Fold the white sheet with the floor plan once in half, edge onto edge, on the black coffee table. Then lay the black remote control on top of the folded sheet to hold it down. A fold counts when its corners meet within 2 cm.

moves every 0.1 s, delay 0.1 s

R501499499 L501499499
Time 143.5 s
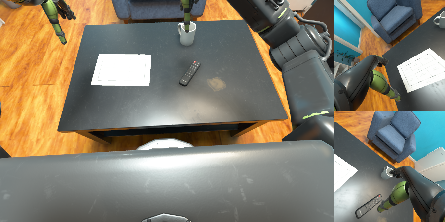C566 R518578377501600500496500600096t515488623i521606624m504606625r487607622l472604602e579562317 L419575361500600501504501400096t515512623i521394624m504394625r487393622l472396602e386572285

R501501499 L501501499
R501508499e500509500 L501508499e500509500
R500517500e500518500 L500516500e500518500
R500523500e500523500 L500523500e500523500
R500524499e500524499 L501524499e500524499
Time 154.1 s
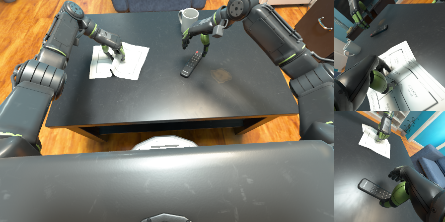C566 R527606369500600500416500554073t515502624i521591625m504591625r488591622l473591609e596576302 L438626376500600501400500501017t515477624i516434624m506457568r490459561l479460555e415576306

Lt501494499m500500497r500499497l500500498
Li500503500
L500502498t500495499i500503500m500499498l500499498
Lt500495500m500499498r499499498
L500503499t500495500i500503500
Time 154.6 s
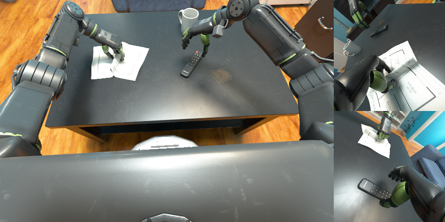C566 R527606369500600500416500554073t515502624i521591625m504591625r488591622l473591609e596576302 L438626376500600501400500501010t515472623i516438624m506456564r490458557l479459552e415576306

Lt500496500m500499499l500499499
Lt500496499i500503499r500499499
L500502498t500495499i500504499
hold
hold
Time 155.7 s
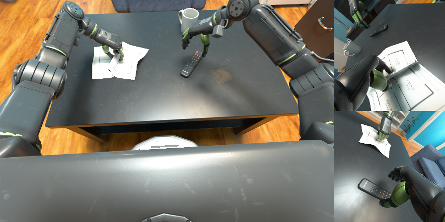C566 R527606369500600500416500554073t515502624i521591625m504591625r488591622l473591609e596576302 L438626376500600501400500501003t516467623i516443623m506455562r490457556l478458551e416575306

hold
Li500502500
hold
hold
Li500502500
Lt500496499
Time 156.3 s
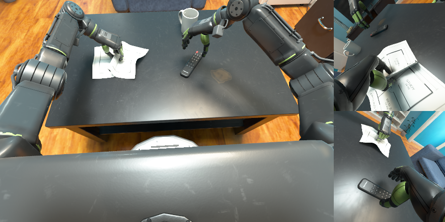C566 R527606369500600500416500554073t515502624i521591625m504591625r488591622l473591609e596576302 L438626376500600501400500501001t516465623i516444623m506455562r490457556l478458551e416575306

L500499498i500502499
L500493498t500496499i500503499
L500482499t500497500
L500472500500500500500
L500466499500500499500
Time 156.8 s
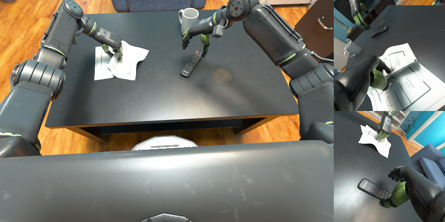C566 R527606369500600500416500554073t515502624i521591625m504591625r488591622l473591609e596576302 L438623375500600500400500501000t516462622i517446623m506455562r490457556l478458551e414575306

L501464497500500498500t500498500i500502500
L503463493499500494500
L506462489499500490500
L509465484500500486500t500497499i500503499
L510469480500500483500
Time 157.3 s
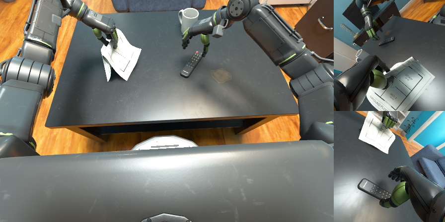C566 R527606369500600500416500554073t515502624i521591625m504591625r488591622l473591609e596576302 L440604373509600500400509501000t516461623i517447624m506455562r490457556l478458551e410572305

L512476477499500482500
L514482476499500482500
L515490474500500481500e491527479
L516496471500500481500
L517502470499500481500
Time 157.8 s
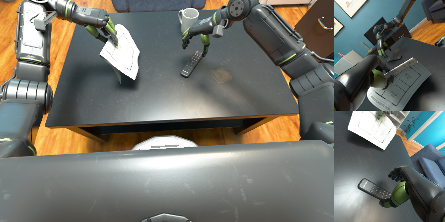C566 R527606369500600500416500554073t515502624i521591625m504591625r488591622l473591609e596576302 L448592361540591500409540501000t516461623i517447624m506455562r490457556l478458551e404584296

L517507469499500481500
L513515471499500482500
L506524474500500485500
L498530482500501490500
L491531492500501495500
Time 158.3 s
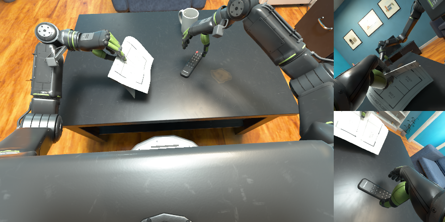C566 R527606369500600500416500554073t515502624i521591625m504591625r488591622l473591609e596576302 L456598345568574500426568501000t516461623i517447624m506455562r490457556l478458551e404602279

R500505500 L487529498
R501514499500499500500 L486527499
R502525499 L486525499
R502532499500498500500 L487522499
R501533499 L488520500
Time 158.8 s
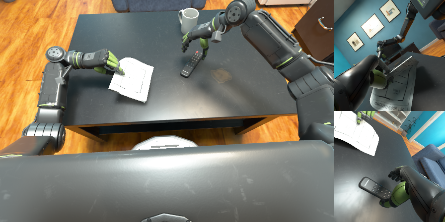C566 R528612369500600500416500554073t515502624i521591625m504591625r488591622l473591609e596578301 L450614343571570499430571501000t516461623i517447624m506455562r490457556l478458551e405605275

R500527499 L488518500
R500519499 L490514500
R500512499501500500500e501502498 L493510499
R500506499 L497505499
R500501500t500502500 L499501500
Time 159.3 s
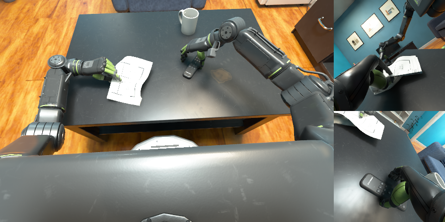C566 R528626369500600500415500552074t515501624i521591625m504590625r488591622l473591609e595583299 L444623343571570499430571501000t516461623i517447624m506455562r490457556l478458551e405605275

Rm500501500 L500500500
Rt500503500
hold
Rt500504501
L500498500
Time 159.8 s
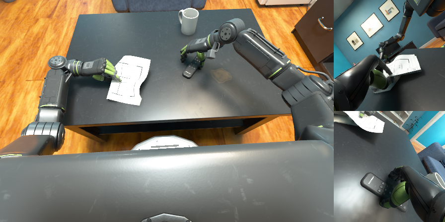C566 R528626369500600501415499552074t515502624i521591625m504590625r488591622l473591609e595583299 L444623343571571499429571501000t516461623i517447624m506455562r490457556l478458551e405605276

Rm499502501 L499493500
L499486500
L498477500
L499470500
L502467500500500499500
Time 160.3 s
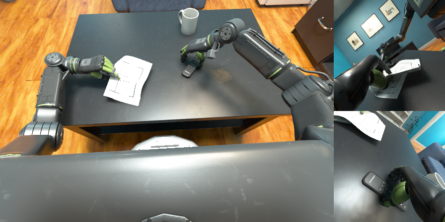C566 R528626369500600501415499552072t515504625i521591625m504590625r488591622l473591609e595583299 L444618343571571499429571502000t516461623i517447624m506455562r490457556l478458551e403604275

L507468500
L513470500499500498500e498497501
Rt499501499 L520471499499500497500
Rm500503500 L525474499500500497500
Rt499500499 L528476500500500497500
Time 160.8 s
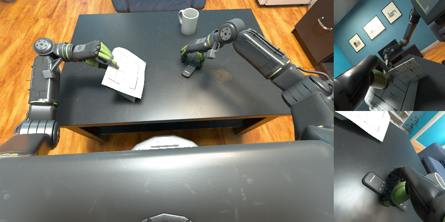C566 R528626369500600501415499552071t515504625i521591625m504590625r488591622l473591609e595583299 L449601343572569498431572501000t516461623i517447624m506455562r490457556l478458551e402602276

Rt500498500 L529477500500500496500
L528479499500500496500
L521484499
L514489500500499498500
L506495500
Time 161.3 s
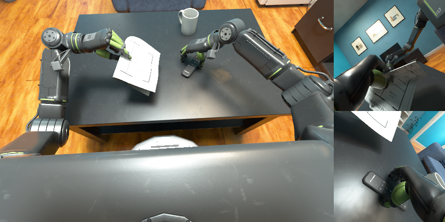C566 R528626369499600501415499552073t515503624i521591625m504591625r488591622l473591608e595583299 L463590343576565498435576501000t516461623i517447624m506455562r490457556l478458551e408604279

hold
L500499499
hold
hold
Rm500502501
